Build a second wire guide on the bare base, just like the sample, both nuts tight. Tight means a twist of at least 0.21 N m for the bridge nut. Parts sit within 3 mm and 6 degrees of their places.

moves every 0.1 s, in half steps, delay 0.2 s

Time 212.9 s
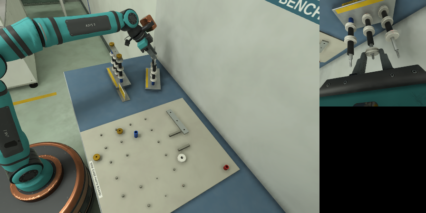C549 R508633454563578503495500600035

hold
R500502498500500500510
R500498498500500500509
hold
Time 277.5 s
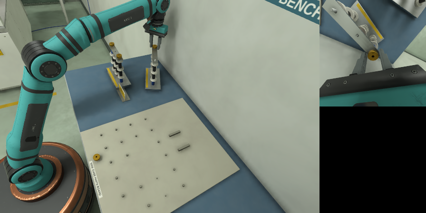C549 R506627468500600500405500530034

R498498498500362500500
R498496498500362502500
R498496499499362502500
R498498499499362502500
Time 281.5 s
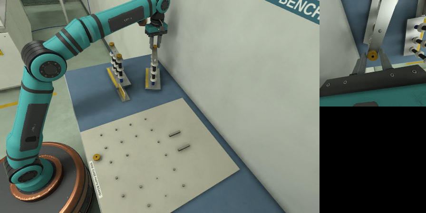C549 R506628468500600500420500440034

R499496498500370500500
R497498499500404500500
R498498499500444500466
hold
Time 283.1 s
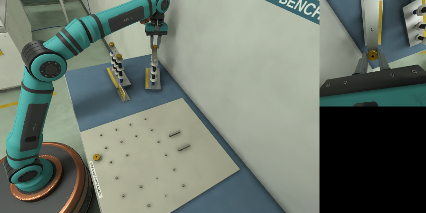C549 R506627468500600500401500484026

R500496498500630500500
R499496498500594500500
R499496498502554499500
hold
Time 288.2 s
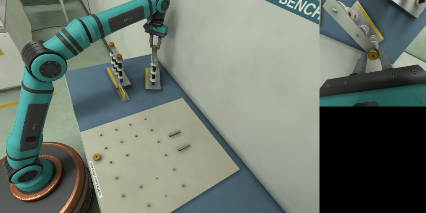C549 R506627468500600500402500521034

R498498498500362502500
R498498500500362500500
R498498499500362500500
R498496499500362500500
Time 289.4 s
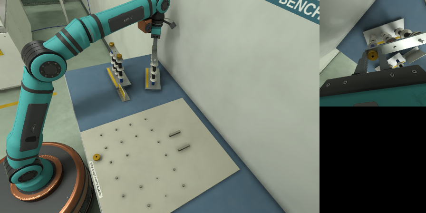C549 R506627469500600500497500400027

R498496498500616500500
R500496498500630500500
R499496498500636500500
R499496498500638500500
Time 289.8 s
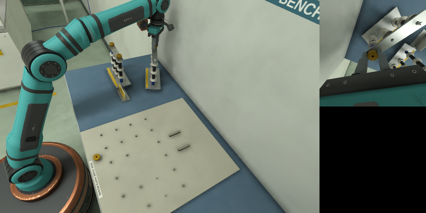C549 R506628468500600500447500415027

R499496499500638500500
R500496497500638500500
R499496497500638500500
R501496498500638500500
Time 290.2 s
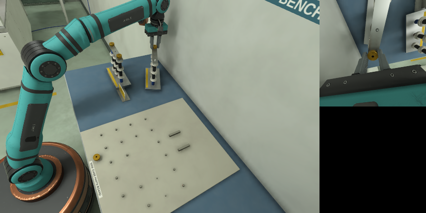C549 R506628468500600500403500475027

R500496498500638500500
R500496498500630500500
R499496498500594500500
R499496498500554500500
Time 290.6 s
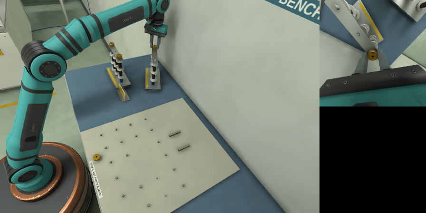C549 R506628468500600500408500540027

hold
hold
R501496499
hold
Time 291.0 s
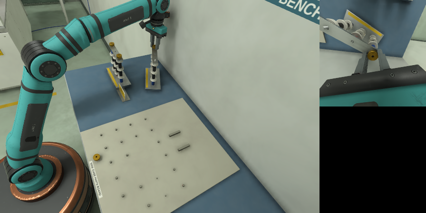C549 R506628468500600500426500567027

R499498499500500500500
hold
hold
hold
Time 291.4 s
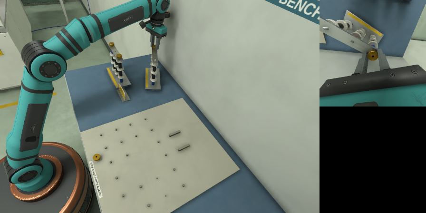C549 R506628468500600500426500568027

R500496497500456500510
R501496499500414500507
R502496499500380500500
R499496498500368500500
R499498498501364502500
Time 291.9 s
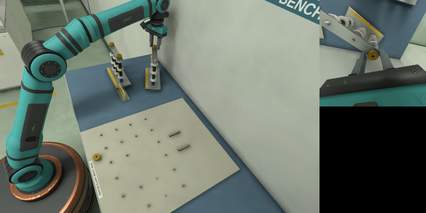C549 R506628468500600500416500554034

R498498498500364502500
R500498498500362502500
R498498498500362500500
R499496497500362500500
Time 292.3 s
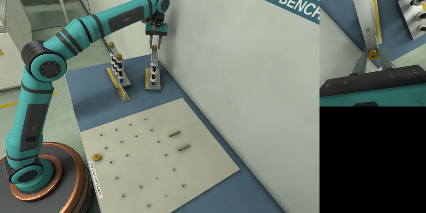C549 R506627468500600500401500483034

R498496499500362500500
R499496499500364500500
R497498500500370500500
R497498499500404500500
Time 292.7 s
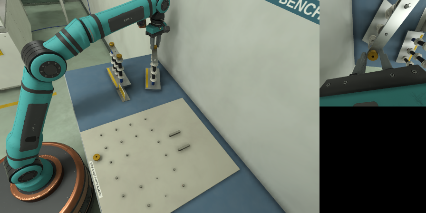C549 R506627468500600500448500414034

R498498499500444500466
hold
R498498498498500500500
R498498498498542500500
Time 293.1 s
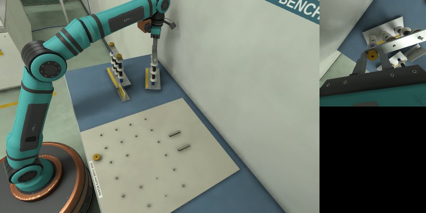C549 R506627468500600500496500400027

R498498498498584500500
R498498498498616500500
R500498498498630500500
R499498498500636500500
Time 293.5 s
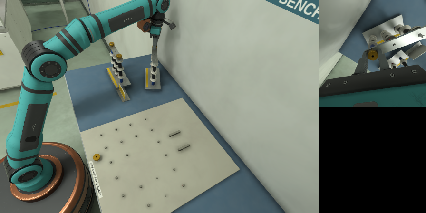C549 R506627468500600500479500402027

R499498498500638500500
R499498499500638500500
R500498497500638500500
R499498497500638500500
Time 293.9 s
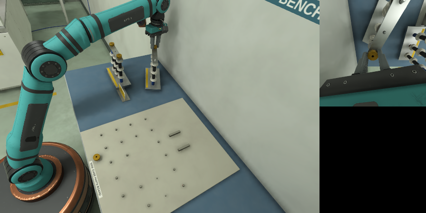C549 R506627468500600500419500441027

R501498498500638500500
R500498498498638500500
R500496498500630500500
R500496500500594500500
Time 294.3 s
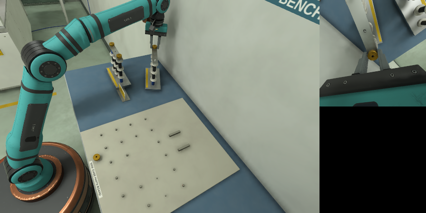C549 R506627468500600500401500513027

R502496499500554500500
hold
hold
hold
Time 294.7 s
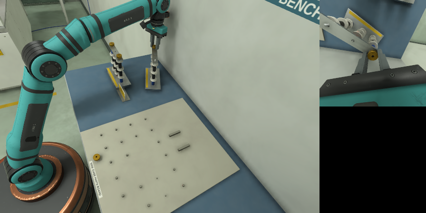C549 R506627468499600500425500566027

hold
R499498499500500500500
hold
hold
hold
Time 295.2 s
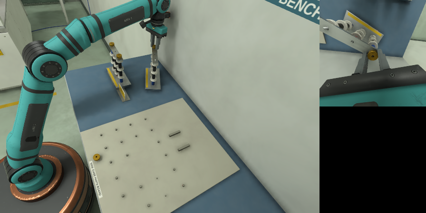C549 R506627468499600500426500568027

hold
R501496499501456499510
R501496499501414499507
R501496499501380499500
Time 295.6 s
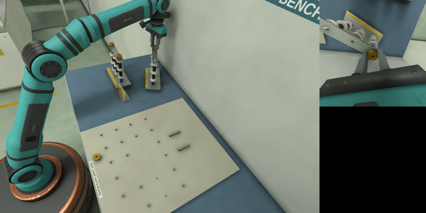C549 R506628468499600500426500567027

R499496498500368500500
R497496499500364500500
R498498498500362500500
R498498498500362500500
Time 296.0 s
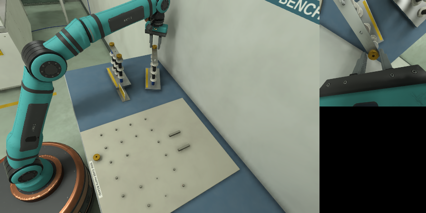C549 R506627468500600500401500512034

R498498498500362502500
R499498497499362502500
R498498499499362502500
R499498499500362500500
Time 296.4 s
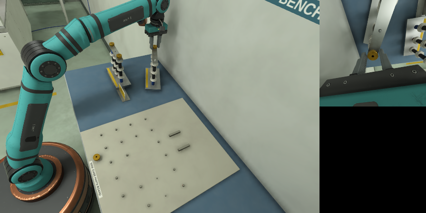C549 R506627468500600500426500433034

R499496498500370500500
R499496498500404500500
R498498499500444500466
R498498498
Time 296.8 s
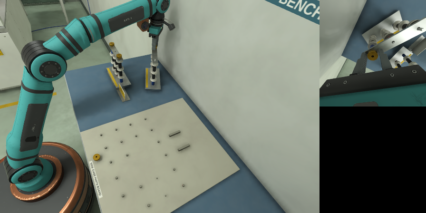C549 R506627468500600500488500401034

R498498498500502500500
R498496498500542500500
R498498498500584500500
R498496496500616500500
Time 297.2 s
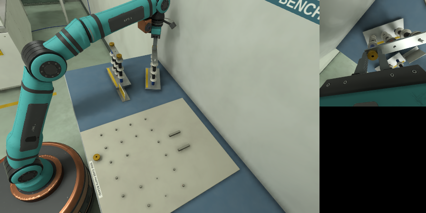C549 R506627469500600500495500400026

R498496498500632500500
R499496498500636500500
R499496498500638500500
R499496499500638500500
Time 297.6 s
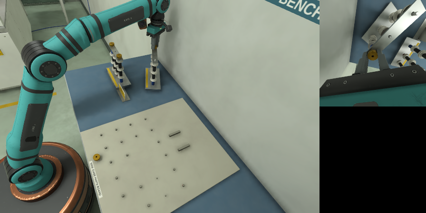C549 R506628468500600500432500427025

R500496497500638500500
R499496497500638500500
R499496498500638500500
R500496498500638500500
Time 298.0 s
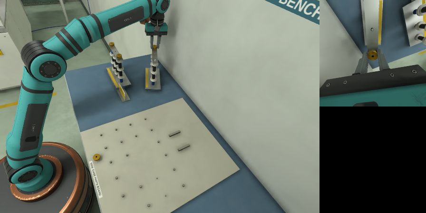C549 R506628468500600500400500494025

R500496498500630500500
R499496498500594500500
R501496497500554500500
hold
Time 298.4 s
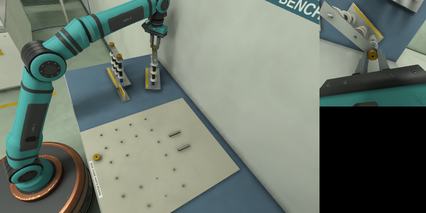C549 R506628468500600500420500560025

hold
hold
hold
R499498499
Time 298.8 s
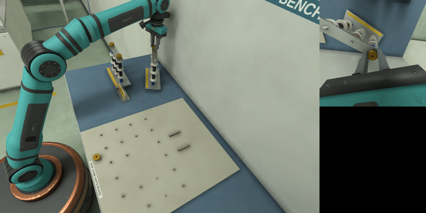C549 R506628468500600500426500567025

hold
hold
hold
R499498499500500500500
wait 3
R499498499500492500510
R500496497500458500509
R500496497500416500500
R500496497500384500500
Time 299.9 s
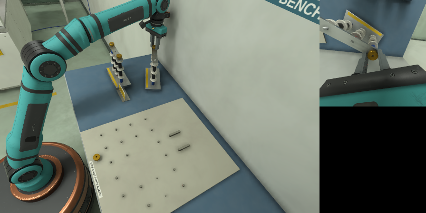C549 R506628468500600500426500567035

R499496498500370500500
R499498498500364500500
R498498498500364500500
R498498498500362502500
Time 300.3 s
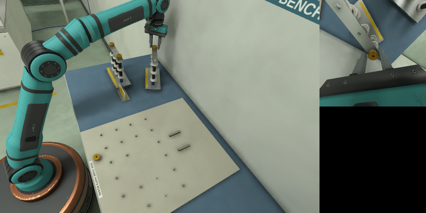C549 R506627468500600500402500521034

R498496500500362502500
R498496499500362500500
R498498499500362500500
R499498499500362500500
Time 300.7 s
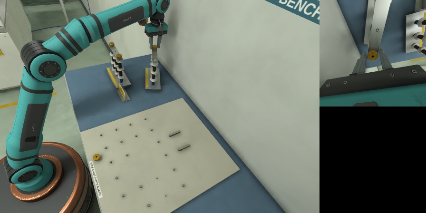C549 R506627468500600500415500448034

R499498498500370500500
R499498498500404500500
R498496499500444500466
hold
